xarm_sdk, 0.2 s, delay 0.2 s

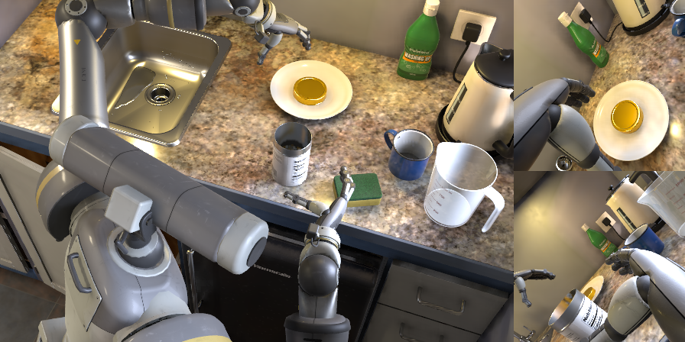R 589 94 125, -3 100 0, 100 3 0, 81, tips 12 -24 96, 18 102 96, 3 103 97, -10 103 94, -24 100 76. L 677 399 168, 0 0 -100, -100 0 0, 81, tips 13 18 99, 17 -97 99, 3 -98 101, -10 -98 98, -23 -94 81. Camera 137 -519 1137, 28 54 -80, 90 -44 2
right.set_servo_cartesian([589.3, 94.3, 124.8, 104.3, -89.8, 167.6])
right.set_gripper_position(850)
right.move_thumb(12.5, -23.9, 95.7)
right.move_index(18.0, 102.2, 95.8)
right.move_middle(3.4, 102.9, 96.9)
right.move_ring(-10.3, 103.3, 94.0)
right.move_little(-24.0, 99.5, 76.0)
left.set_servo_cartesian([676.7, 398.6, 167.5, -180.0, -0.1, -89.8])
left.set_gripper_position(850)
left.move_thumb(13.2, 17.9, 98.9)
left.move_index(17.3, -97.4, 99.2)
left.move_middle(3.2, -97.6, 100.5)
left.move_ring(-10.2, -97.9, 97.6)
left.move_little(-23.5, -94.0, 81.3)

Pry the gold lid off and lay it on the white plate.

right.set_servo_cartesian([584.7, 82.3, 130.5, 97.5, -89.7, 174.5])
right.move_thumb(12.4, -24.1, 95.6)
right.move_index(18.0, 102.1, 95.9)
right.move_middle(3.6, 102.5, 96.9)
right.move_ring(-10.2, 102.7, 94.3)
right.move_little(-23.8, 99.6, 76.0)
left.set_servo_cartesian([653.7, 400.6, 171.0, -180.2, -0.1, -89.8])
left.set_gripper_position(845)
left.move_thumb(13.2, 18.1, 98.8)
left.move_index(17.2, -97.4, 99.1)
left.move_middle(3.3, -97.6, 100.5)
left.move_ring(-10.1, -97.9, 97.5)
left.move_little(-24.0, -95.5, 79.7)
